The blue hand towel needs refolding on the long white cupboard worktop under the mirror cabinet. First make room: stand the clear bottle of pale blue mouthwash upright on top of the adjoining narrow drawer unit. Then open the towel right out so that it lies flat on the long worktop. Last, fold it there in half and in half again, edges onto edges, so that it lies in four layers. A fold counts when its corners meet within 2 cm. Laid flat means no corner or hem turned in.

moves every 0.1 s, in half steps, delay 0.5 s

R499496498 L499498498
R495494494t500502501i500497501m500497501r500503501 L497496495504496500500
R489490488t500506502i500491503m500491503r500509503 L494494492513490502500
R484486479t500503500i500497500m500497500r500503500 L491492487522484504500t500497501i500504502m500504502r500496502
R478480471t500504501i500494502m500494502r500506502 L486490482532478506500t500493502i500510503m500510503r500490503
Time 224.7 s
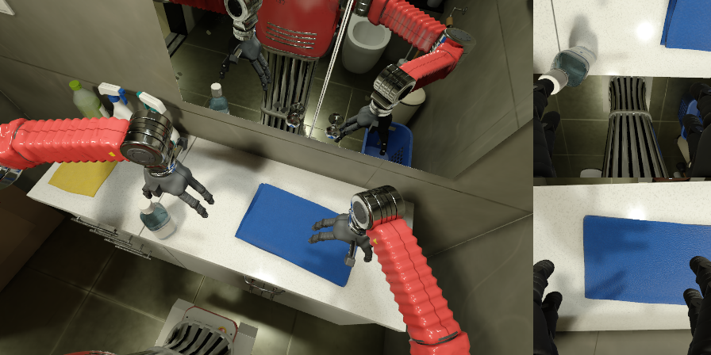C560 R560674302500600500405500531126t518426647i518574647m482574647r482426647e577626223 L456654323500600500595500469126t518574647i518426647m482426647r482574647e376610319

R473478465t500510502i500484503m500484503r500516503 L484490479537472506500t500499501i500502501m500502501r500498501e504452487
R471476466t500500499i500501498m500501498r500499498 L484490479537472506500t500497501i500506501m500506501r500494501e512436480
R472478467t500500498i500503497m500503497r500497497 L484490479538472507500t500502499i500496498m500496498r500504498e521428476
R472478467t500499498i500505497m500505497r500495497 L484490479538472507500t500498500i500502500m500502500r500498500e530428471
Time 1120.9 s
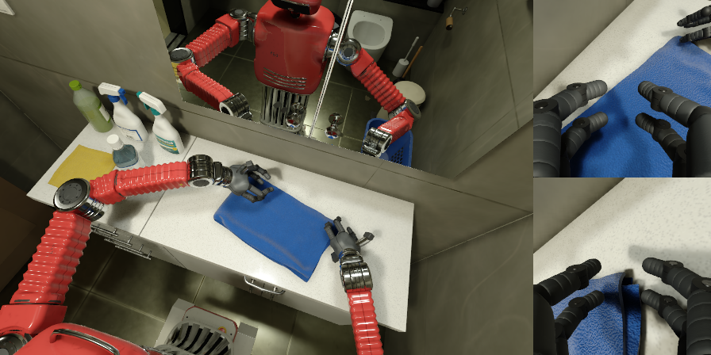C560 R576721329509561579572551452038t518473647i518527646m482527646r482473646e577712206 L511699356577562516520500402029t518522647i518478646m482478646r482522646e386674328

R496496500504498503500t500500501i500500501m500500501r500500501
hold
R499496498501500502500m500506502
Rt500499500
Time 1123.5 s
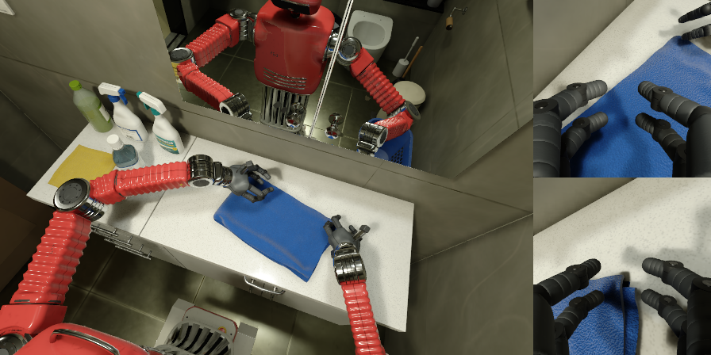C560 R576717329520567572579532448039t518472647i518527646m482528647r482472647e578709212 L511699356577562516520500402029t518522647i518478646m482478646r482522646e386674328

R493506508507500510500
R497506504508500512500
R499508498508500512500t500499500i500501500m500501500
R501510497506500508500
R499508498506500508500
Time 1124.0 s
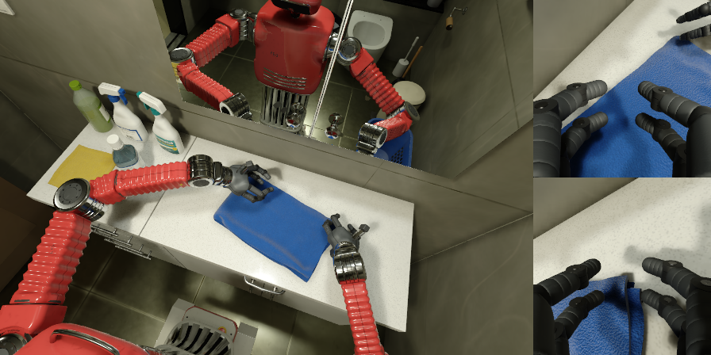C560 R575717330518566573578536448039t518472647i518527647m482528647r482472647e577710213 L511699356577562516520500402029t518522647i518478646m482478646r482522646e386674328

R496504502
R493500504502500504500
R493498504
R493498504501500502500
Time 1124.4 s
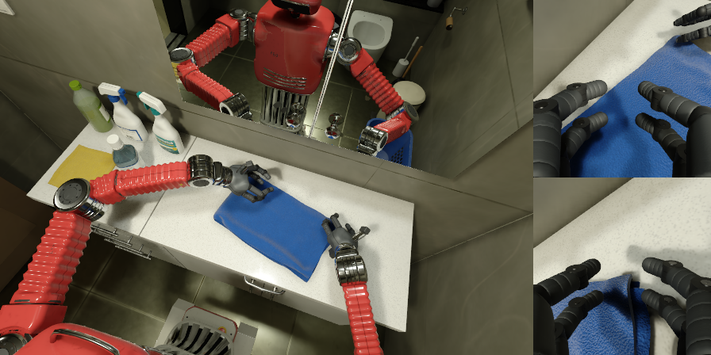C560 R574719331513564576575544450039t518472647i518527647m482528647r482472647e577712211 L511699356577562516520500402029t518522647i518478646m482478646r482522646e386674328

hold
hold
hold
Rm500499500
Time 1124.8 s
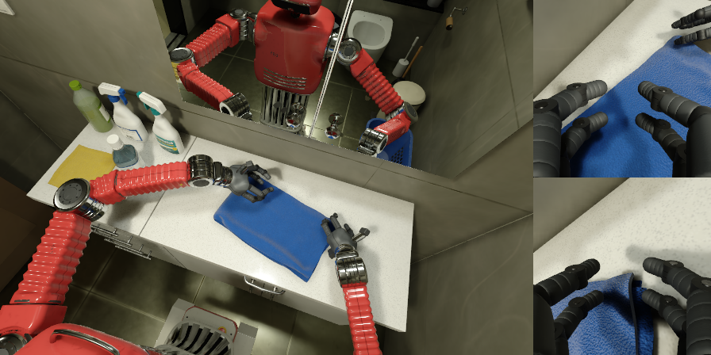C560 R573721332511562578573548452041t518471647i518528647m482529647r482472647e576713210 L511699356577562516520500402029t518522647i518478646m482478646r482522646e386674328

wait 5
R501498497501500502500t500501499i500497499m500497499r500503499
Rt500506499i500491498m500491498r500509498
R503498496502500504500t500503500i500497500m500498500r500503500
R504496495505500504500t500503500i500495499m500495499r500505499
R504498495505500504500t500510497i500485495m500485495r500515495
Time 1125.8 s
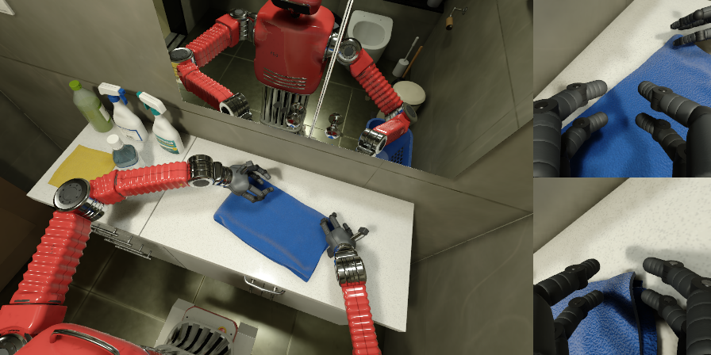C560 R573721332510562578573549452041t518471647i518528647m482528647r482472647e576714210 L511699356577562516520500402029t518522647i518478646m482478646r482522646e386674328

R504498495503500505500t500502501i500498501m500498501r500502501
R504498495502500504500t500500501i500500501m500501501r500500501
R504498495t500503500i500496500m500496500r500504500
R503500496t500500501i500501501m500501501r500499501
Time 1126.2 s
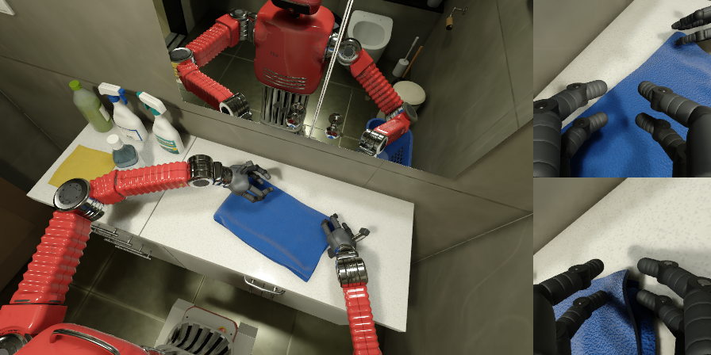C560 R573721332509561579572551452032t518475646i518523646m482523646r482477646e576714210 L511699356577562516520500402029t518522647i518478646m482478646r482522646e386674328

R501500497498500496500t500503500i500500501m500499501r500500501
R501500497497500495500t500503499i500496499m500496499r500504499
R501498497496500493500t500501500i500501500m500500501r500500501
R499498498494500492500t500501499i500497499m500498499r500503499
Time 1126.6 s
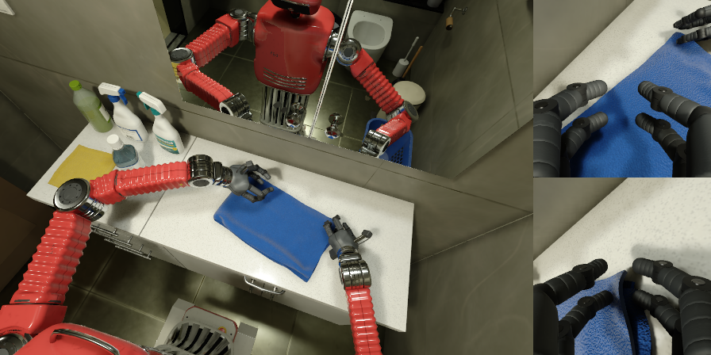C560 R574721331507560580570554453024t518479646i518518646m482519646r482482646e576714207 L511699356577562516520500402029t518522647i518478646m482478646r482522646e386674328

R497498499493500490500t500505499i500493498m500493498r500508498
R498498501494500489500t500501501i500502501m500501500r500499500
R498498501495500491500t500501500i500499500m500497499r500504499
R497496499t500498501i500505502m500504502r500496501
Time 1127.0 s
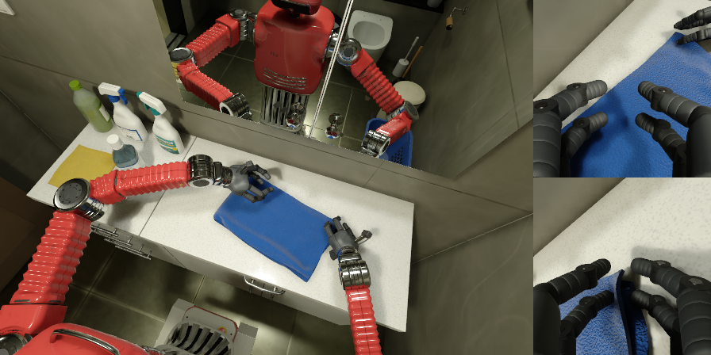C560 R575722331509561579572551453016t518483646i518515646m482515646r482484646e577713207 L511699356577562516520500402029t518522647i518478646m482478646r482522646e386674328

Rm500503501
Ri500503501r500496501
Rr500497501
hold
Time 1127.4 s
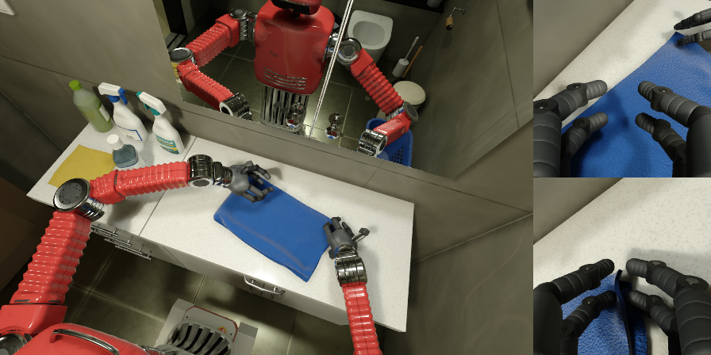C560 R575722331513563576575544450012t518485646i518513645m482514645r482486646e577713210 L511699356577562516520500402029t518522647i518478646m482478646r482522646e386674328

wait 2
Rt500501500i500498499m500498499r500503499
R499498498501500502500t500505498i500492497m500492497r500509497
R497498499502500504500t500502500i500498500m500498500r500503500
R497496499502500504500t500504499i500494498m500494498r500507498
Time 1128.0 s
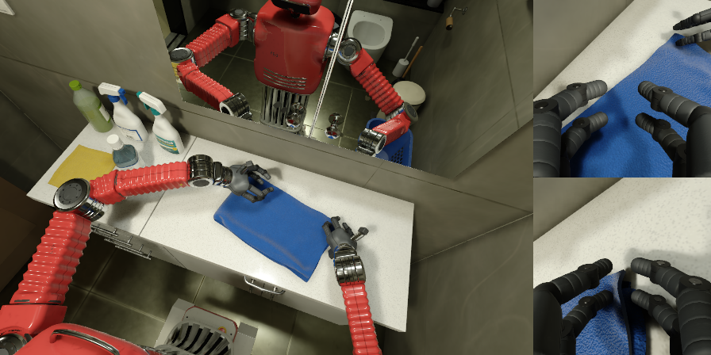C560 R574722331514564576575543450017t518484646i518517647m482517646r482482647e577713210 L511699356577562516520500402029t518522647i518478646m482478646r482522646e386674328

Rt500498502i500503502m500502502r500499501
Rt500501501i500500501m500498501r500502500
R498496501t500503499i500495499m500494498r500507498
Rt500501500i500500501m500499500r500501500
Rt500501500i500499500m500498500r500501500
R499496498t500505498i500495497m500492497r500507497
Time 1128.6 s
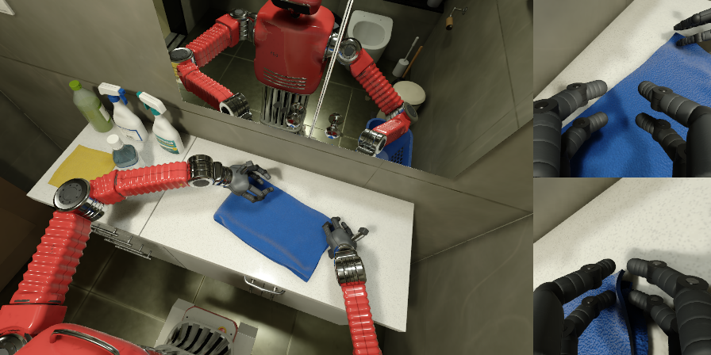C560 R574722331513564576574545450010t518487646i518512645m482514646r482486646e576713210 L511699356577562516520500402029t518522647i518478646m482478646r482522646e386674328

Rt500499500i500501500m500499500r500499500
Rt500503499i500495499m500494498r500506498
Rt500505498i500491497m500489496r500511496
Rt500508497i500487495m500486494r500515494
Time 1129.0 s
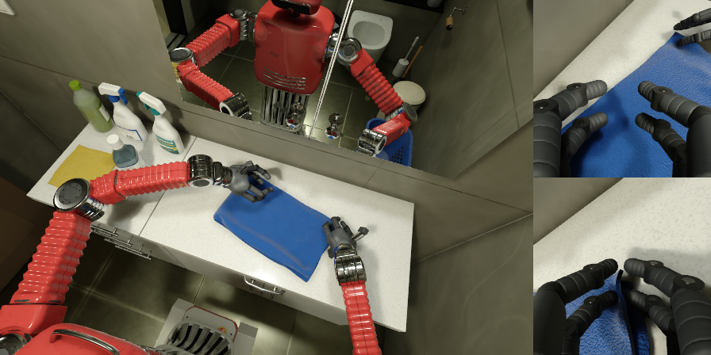C560 R574722332512564576574545450006t518488646i518510646m482513646r482488646e576713211 L511699356577562516520500402029t518522647i518478646m482478646r482522646e386674328

Rt500497502i500505502m500501501r500500501
Rt500496502m500502501
Rm500502501r500499501
hold
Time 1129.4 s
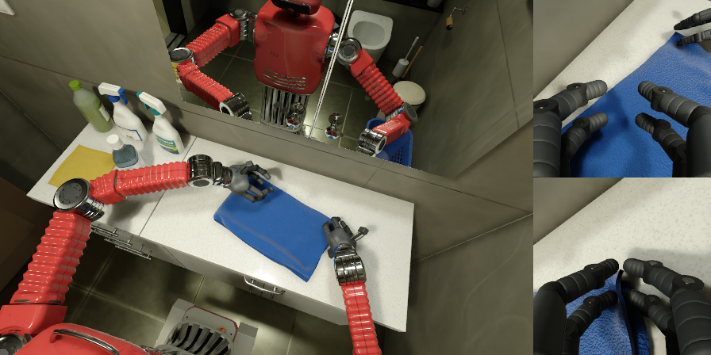C560 R574722332512564576574545450003t518490645i518509645m482512646r482488646e576713211 L511699356577562516520500402029t518522647i518478646m482478646r482522646e386674328

hold
hold
R499496498498500496500t500499500i500502500m500501500
R499496498496500493500t500498500i500503500r500499500
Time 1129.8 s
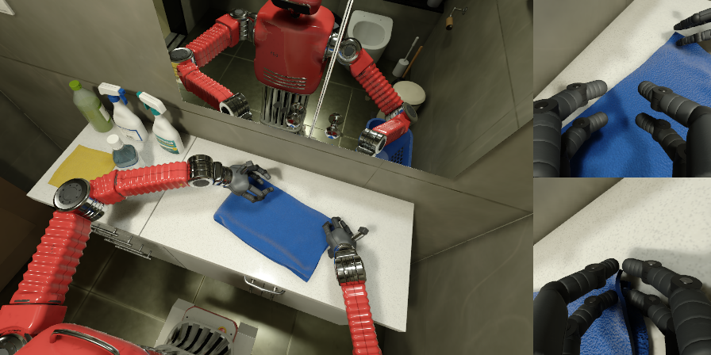C560 R574722332512564576574545450004t518490646i518509646m482512647r482488647e576713211 L511699356577562516520500402029t518522647i518478646m482478646r482522646e386674328

R499496498495500491500t500497500i500503500m500502499r500497500
R501496497494500489500t500498500m500501499r500498500
R501496497492500488500t500497500i500503500m500502500r500496500
R499494498492500488500t500498500
R500496500492500488500t500497500i500503500m500503500r500495500
R500496500494500488500m500502500
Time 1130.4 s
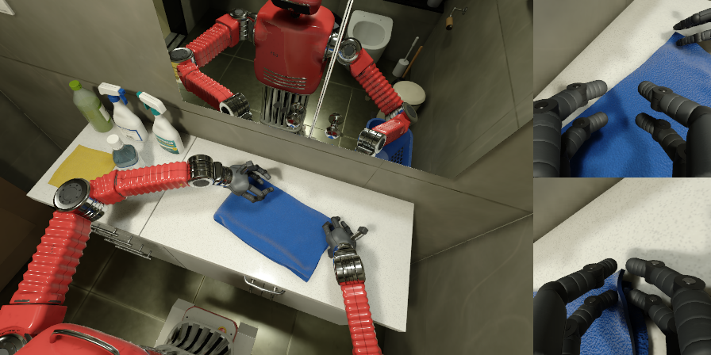C560 R574722332514564575575542450008t518488646i518512646m482513647r482488647e576713211 L511699356577562516520500402029t518522647i518478646m482478646r482522646e386674328

R501496497494500488500t500497500i500503500m500504500r500495500
R501494497492500488500m500502500
R501494497492500488500t500496500i500504500m500504500r500495500
R501496497492500488500t500498500i500502500m500502500r500497500
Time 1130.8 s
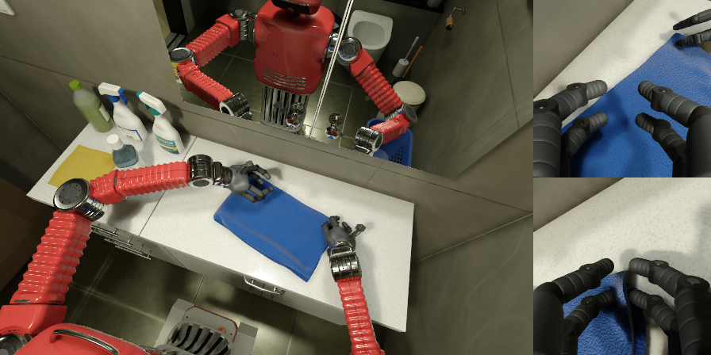C560 R574722331519567572578534448015t518485646i518515646m482515647r482484647e577712214 L511699356577562516520500402029t518522647i518478646m482478646r482522646e386674328

R501494497494500488500t500496500i500505500m500505500r500494500
R501494497494500488500t500498500i500502500m500502500r500497500
R501496497495500491500t500496500i500504500m500504500r500496500
R501496497495500496500
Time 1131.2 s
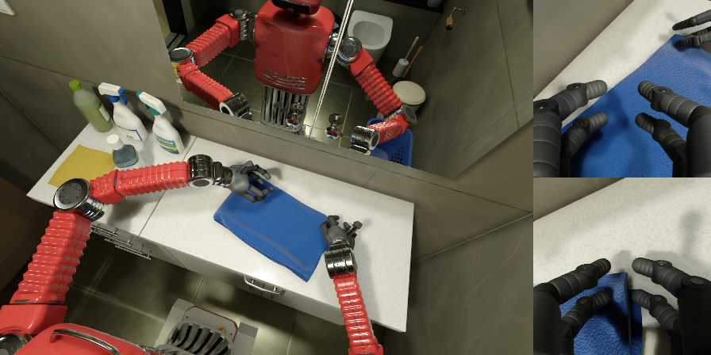C560 R575721331525569568581524446021t518482646i518518646m482518647r482479647e576711217 L511699356577562516520500402029t518522647i518478646m482478646r482522646e386674328

hold
R499498498499500498500
hold
Rr500501500
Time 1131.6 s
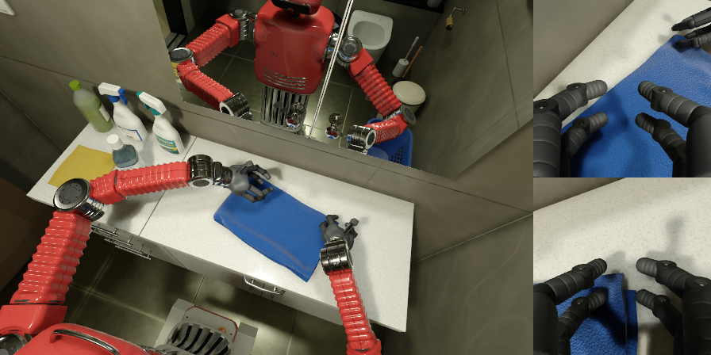C560 R575721331530570565583515446028t518478646i518521646m482522647r482475647e576710219 L511699356577562516520500402029t518522647i518478646m482478646r482522646e386674328

hold
Rr500502500
hold
Rr500502500
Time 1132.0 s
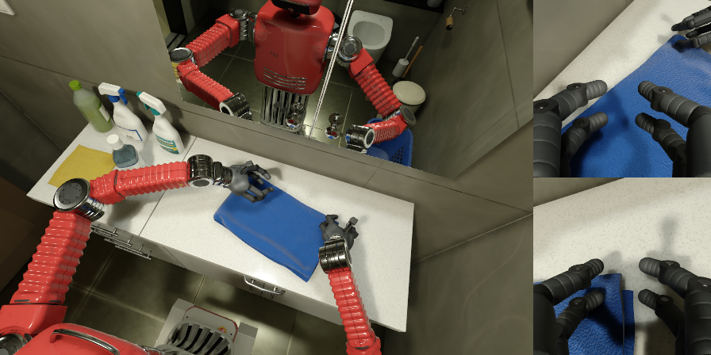C560 R575721331533571563583510445033t518475647i518524646m482525647r482473647e576710220 L511699356577562516520500402029t518522647i518478646m482478646r482522646e386674328

Rr500502500
R501498497502500504500
R501498497506500508500t500501500m500499500r500502500
R501500497509500513500t500503499i500495499m500495499r500505499
R501502497510500515500t500501500i500499500m500499500r500501500
R501502497510502515500
R501502497509500513500
R499500498507500510500
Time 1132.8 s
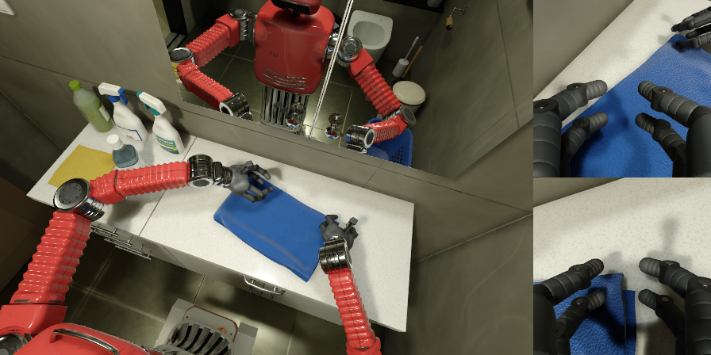C560 R575721331532570564583512445034t518475647i518524646m482525647r482475647e576710220 L511699356577562516520500402029t518522647i518478646m482478646r482522646e386674328

hold
R499498498501500502500
hold
hold
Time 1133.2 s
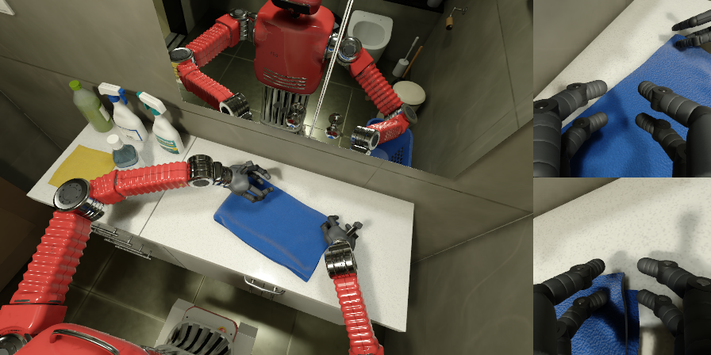C560 R575722331525568569581525446031t518476646i518523646m482523647r482477646e577711216 L511699356577562516520500402029t518522647i518478646m482478646r482522646e386674328

hold
Rt500501500i500498500m500498500r500501500
R498496501502500504500t500505499i500492498m500492498r500508498
R498496501505500504500t500503500i500498500m500498500r500503500
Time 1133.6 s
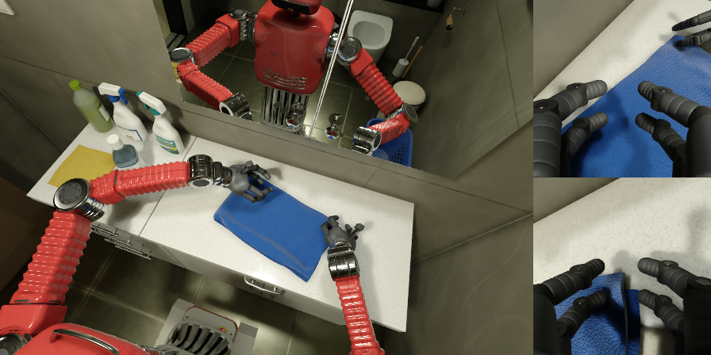C560 R575722331522568570580529447031t518476646i518523646m482523647r482477646e577711214 L511699356577562516520500402029t518522647i518478646m482478646r482522646e386674328

R497498499505500504500t500504499i500494498m500494498r500506498
R497498499503500505500t500511497i500485495m500484495r500516495
R496498500504500507500t500501501i500499501m500499501r500501501
Rt500499501i500502502m500502501r500499501
R497496499504500503500t500503499i500497500m500496499r500505499
Rt500499500i500502501m500502501r500498501
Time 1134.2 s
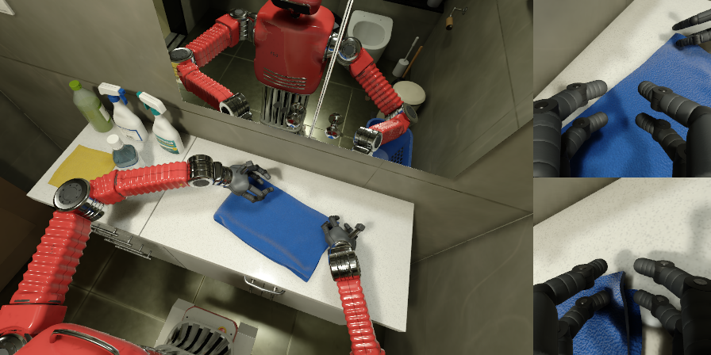C560 R575722331521567571579531447023t518479646i518519645m482519646r482481646e577711214 L511699356577562516520500402029t518522647i518478646m482478646r482522646e386674328

R496496502t500504499i500494498m500494499r500505499
R496496502t500498502i500503502m500503502r500497502
Rt500502501i500500501m500500501r500501501
R497496499t500501500i500499500m500499500r500501500
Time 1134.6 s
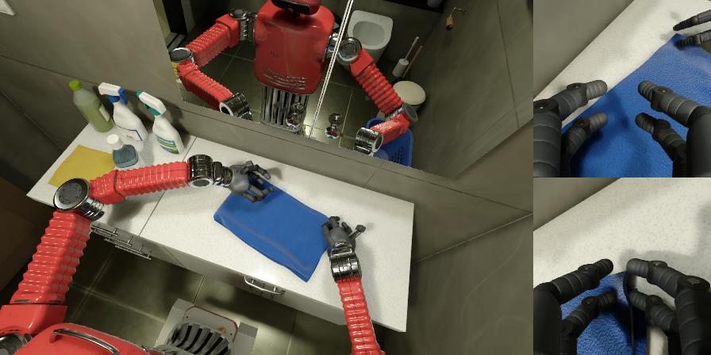C560 R575722331518566573578535448015t518483646i518514645m482514645r482485645e577712213 L511699356577562516520500402029t518522647i518478646m482478646r482522646e386674328

R496494500t500508497i500488496m500488496r500512496
Rt500502501i500499501m500499501r500501501
R497496499499500498500t500502499i500498499m500497499r500503499
R497496499t500508497i500489495m500486494r500515494
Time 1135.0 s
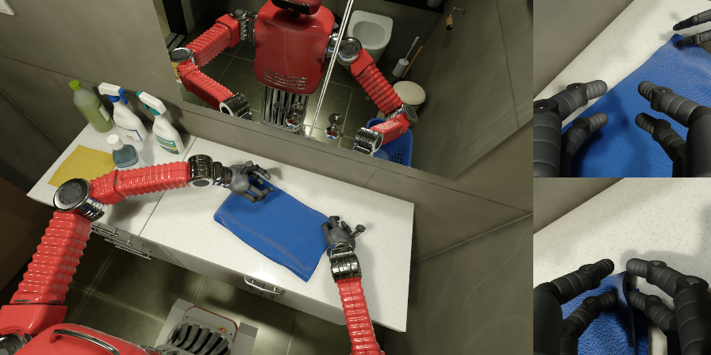C560 R574722332518566573578536448010t518486645i518512645m482512645r482487645e577712213 L511699356577562516520500402029t518522647i518478646m482478646r482522646e386674328

Rt500501501i500500502m500499501r500501501
R498496501t500500502i500501503m500503501r500497501
Rt500501502i500500503
Rt500504500i500496500r500498500
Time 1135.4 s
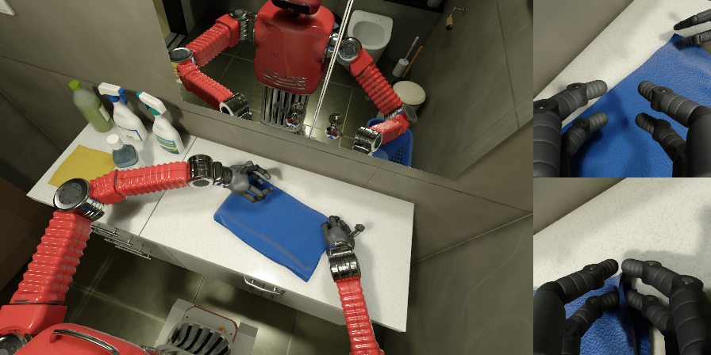C560 R573722332518566573578536449001t518490645i518507644m482509645r482490645e576712213 L511699356577562516520500402029t518522647i518478646m482478646r482522646e386674328

R499496498t500505500i500495500
Rt500505500i500494500
Rt500506499i500494499
Rt500505498i500494497m500498499r500502499
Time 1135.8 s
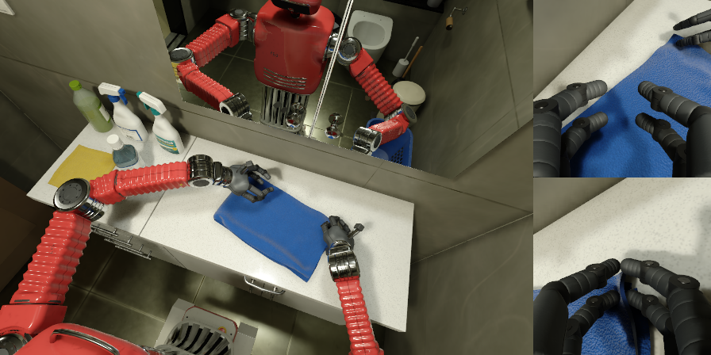C560 R573721332518566573578536448000t518491646i518507646m482510646r482490646e576712214 L511699356577562516520500402029t518522647i518478646m482478646r482522646e386674328

Rt500514493i500479489m500483493r500516493
Rt500523487i500467479m500471485r500529485
Rt500527483i500461472m500467480r500533480
hold
Rr500532480
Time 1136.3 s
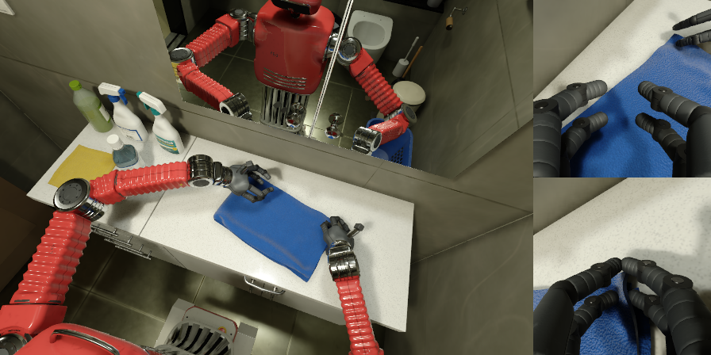C560 R573721332518566573578536448000t518494648i518506649m482512646r482488646e576712214 L511699356577562516520500402029t518522647i518478646m482478646r482522646e386674328

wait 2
R499494498
R497490499
R497486499
R496484502
R496484502
R494486501
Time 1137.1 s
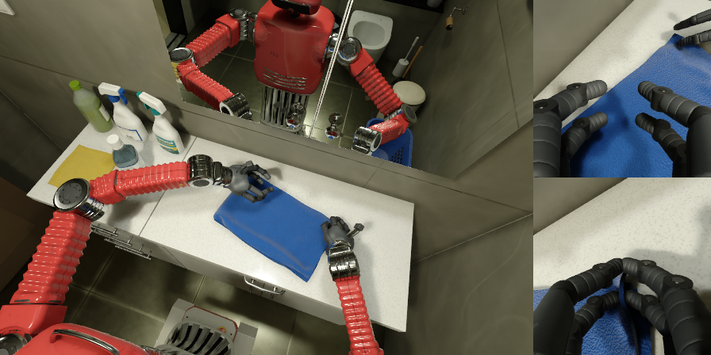C560 R573721332518566573578536448000t518496647i518505648m482508645r482492645e576712214 L511699356577562516520500402029t518522647i518478646m482478646r482522646e386674328

R492486502
R491484505
R491486505
R492488502
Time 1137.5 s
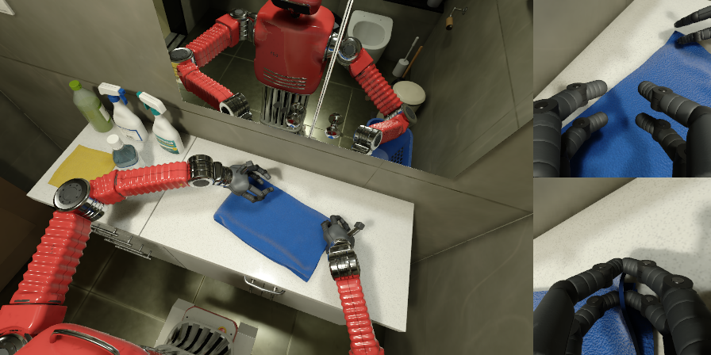C560 R573719333518566573578536448000t518496647i518505648m482508645r482492645e576712215 L511699356577562516520500402029t518522647i518478646m482478646r482522646e386674328

R494490501
hold
hold
hold
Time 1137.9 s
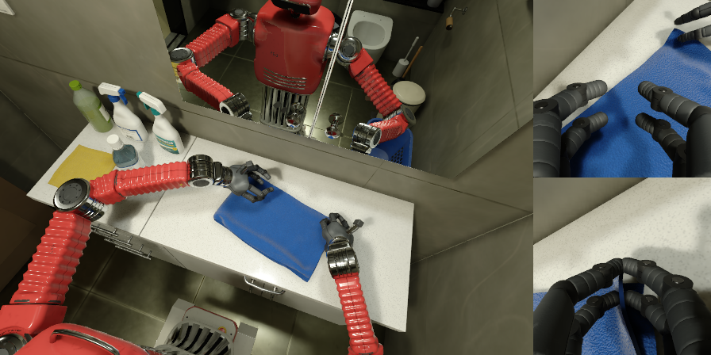C560 R571716334518566573578536448000t518496647i518505648m482508645r482492645e576711217 L511699356577562516520500402029t518522647i518478646m482478646r482522646e386674328

R499496498
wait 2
R496496497
R492496497
R488498495
R487498496
R487498493
R487496496
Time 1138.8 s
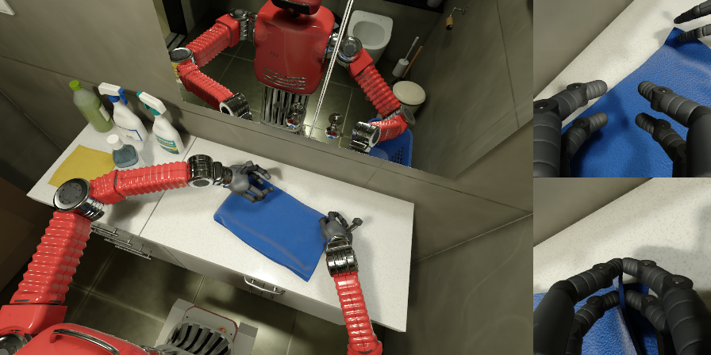C560 R570715334518566573578536448000t518496647i518505648m482508645r482492645e576711219 L511699356577562516520500402029t518522647i518478646m482478646r482522646e386674328

R491496496
hold
hold
hold
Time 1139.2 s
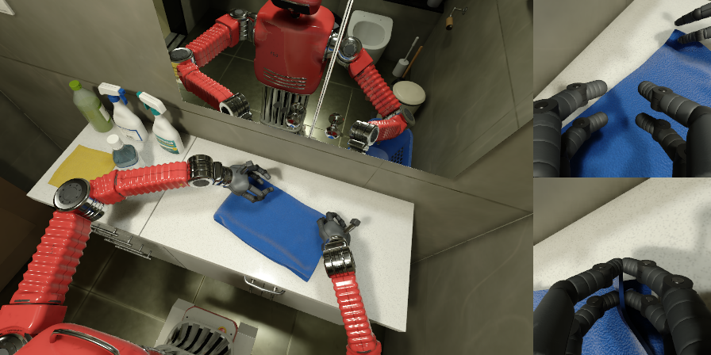C560 R568715334518566573578536448000t518496647i518505648m482508645r482492645e576712219 L511699356577562516520500402029t518522647i518478646m482478646r482522646e386674328

hold
hold
hold
hold
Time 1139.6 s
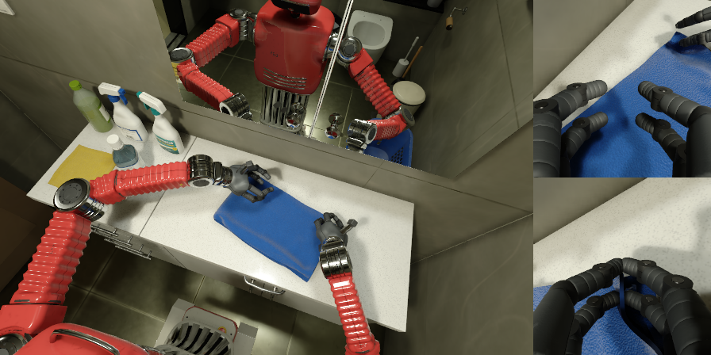C560 R566715333518566573578536448000t518496647i518505648m482508645r482492645e576712219 L511699356577562516520500402029t518522647i518478646m482478646r482522646e386674328

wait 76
R505498497
R512498498
R519498497e500502496
R521500496
R518504495
R516506496
R513508495
R511510494
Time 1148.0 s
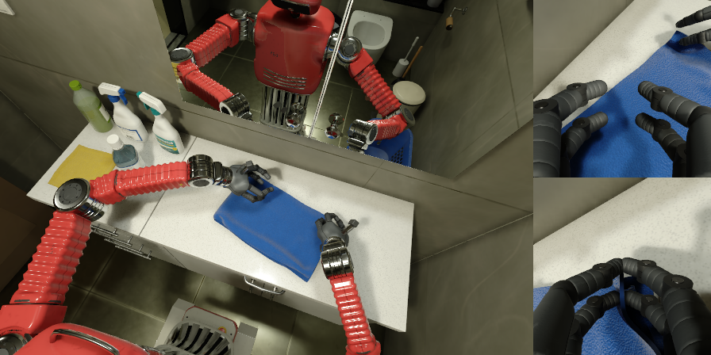C560 R568715333518566573578536448000t518496647i518505648m482508645r482491645e576711218 L511699356577562516520500402029t518522647i518478646m482478646r482522646e386674328

R507512496
R504512498
R499510498
R499508498
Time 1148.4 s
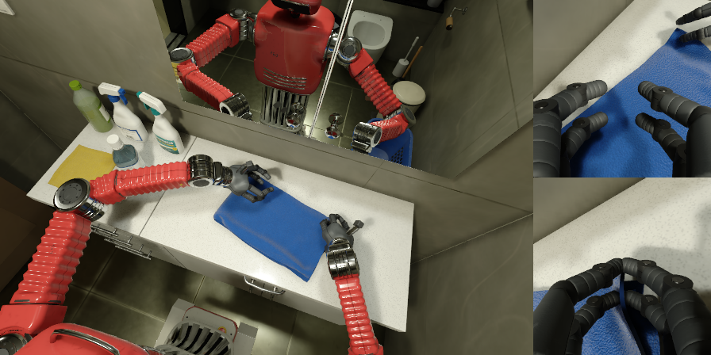C560 R571717333518566573578536448000t518496647i518505648m482508645r482491645e576712216 L511699356577562516520500402029t518522647i518478646m482478646r482522646e386674328

R499504498499500498500
hold
R499496498498500496500
R499496498495500494500t500525484i500462473m500469481
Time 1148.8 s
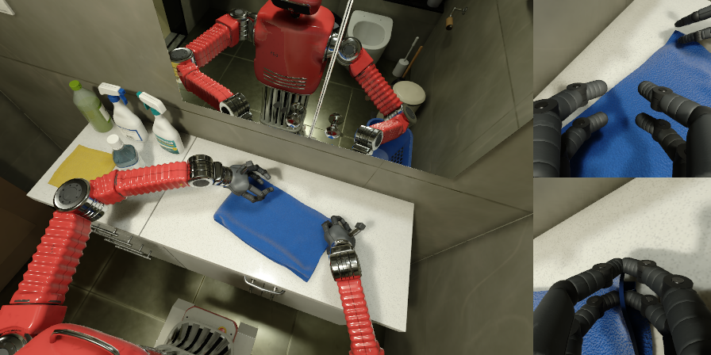C560 R573720332518566573578536448000t518496647i518505648m482508645r482491645e576712215 L511699356577562516520500402029t518522647i518478646m482478646r482522646e386674328

R499496498494500492500t500518489i500471481m500476487r500525487
R501496497495500491500t500506496i500488493m500489496r500512496
R501498497495500491500t500494499i500504498m500502501r500499501
R501496497495500491500t500497500i500503499m500500501r500501501
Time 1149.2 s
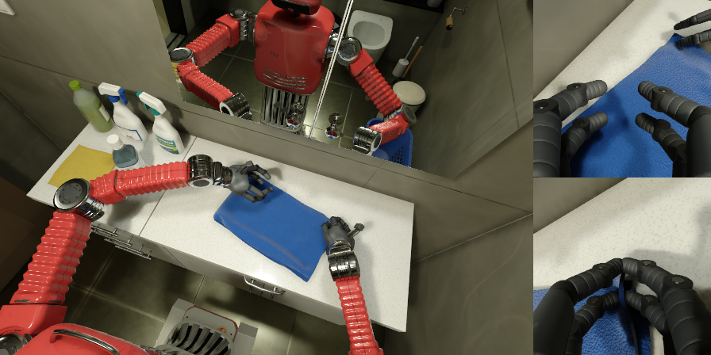C560 R573721332519566573578535448000t518496647i518505648m482508645r482491645e576713214 L511699356577562516520500402029t518522647i518478646m482478646r482522646e386674328

R502496499495500494500t500495500i500506500m500503501r500497501
R501496497494500492500
R501496497495500491500t500494500i500506500m500506500r500494500
R499496498495500491500t500498500i500502500m500502500r500498500
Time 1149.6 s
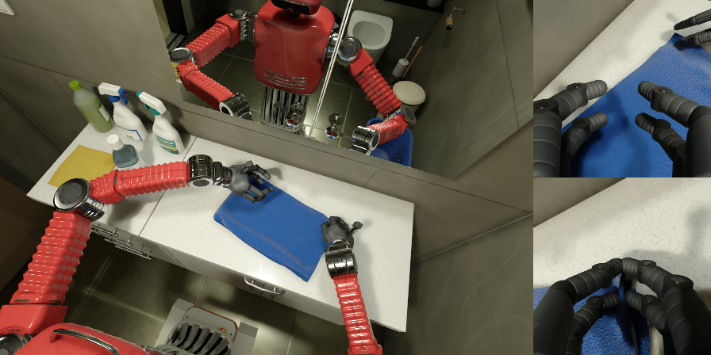C560 R573721332522568570580529447000t518495647i518505647m482508645r482491645e576712216 L511699356577562516520500402029t518522647i518478646m482478646r482522646e386674328

R501498497496500493500t500496500i500504500m500504500r500495500
R501498497497500495500t500498500m500501500
R503496496498500496500t500495500i500506500m500505500r500492500
R503496496496500497500t500498500i500502500m500502500r500496500
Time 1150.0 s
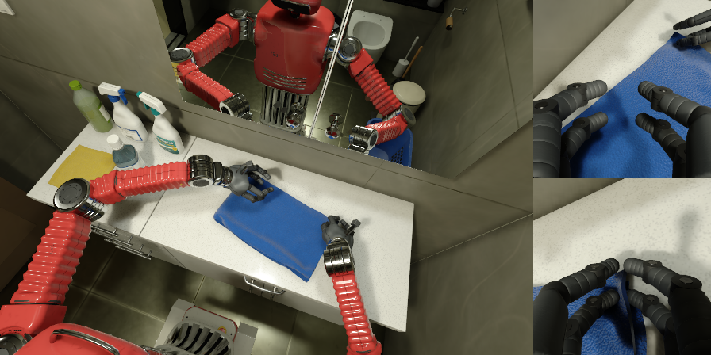C560 R574721332526569567581522446005t518489646i518510647m482511647r482489647e576711218 L511699356577562516520500402029t518522647i518478646m482478646r482522646e386674328

R503498496495500496500t500496500i500504500m500504500r500493500
R503498496497500495500t500498500i500502500m500502500r500496500
Rt500495500i500505500m500505500r500493499
R501496497499500498500t500495500i500505500m500505500r500493500
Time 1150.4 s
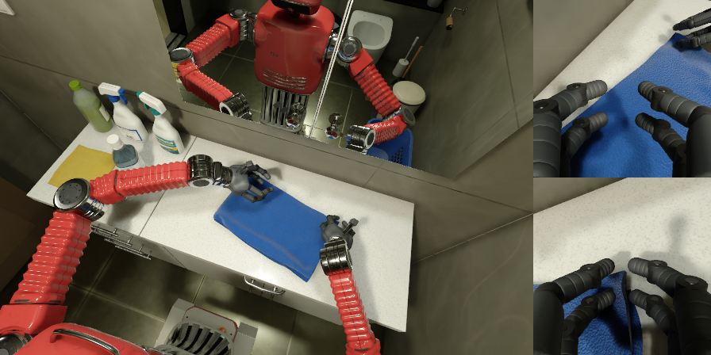C560 R574721331530569566582516445013t518485646i518514647m482515647r482484647e576711219 L511699356577562516520500402029t518522647i518478646m482478646r482522646e386674328

Rr500494500
hold
R499498498
Rr500500501
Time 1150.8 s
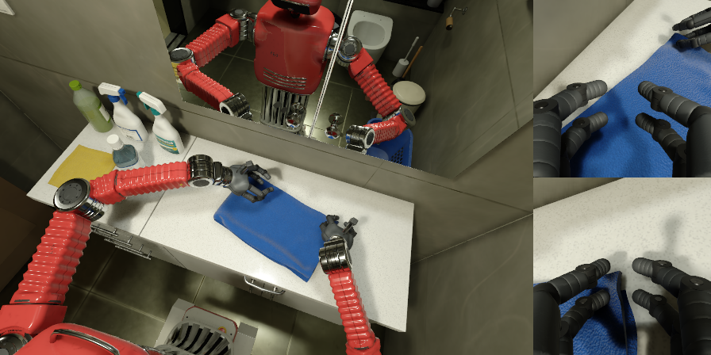C560 R575721331532570564583513445021t518481646i518518647m482518647r482478646e576710220 L511699356577562516520500402029t518522647i518478646m482478646r482522646e386674328

Rr500501501
Rr500502501
Rr500502500
Rr500502500
